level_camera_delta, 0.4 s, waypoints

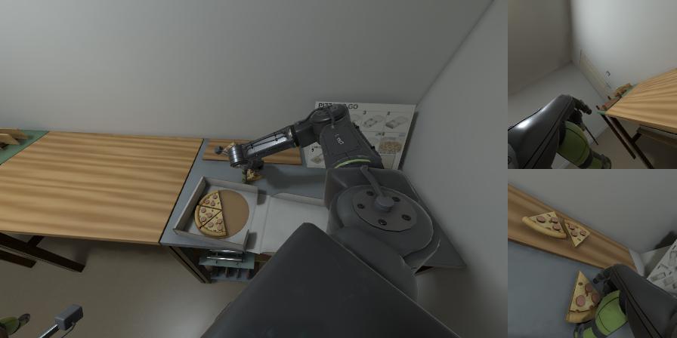R -14 596 528, 0 100 0, 48 0 88, 57, tips 15 -2 124, 15 96 125, 7 43 74, -10 40 66, -21 39 59. L -505 441 36, -61 71 36, 61 71 -36, 57, tips 15 2 125, 15 -96 126, 6 -44 74, -10 -40 66, -21 -39 60. Base. Head -44 47. Camera 1443, 0 73 68, 100 0 0

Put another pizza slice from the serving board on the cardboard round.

R501514499500500500501t500500500i500501500m500500500r500500500l500500500 L501500499500500500499t500500500i500500500m500500500r500501500l500500499 B500500500 E504500
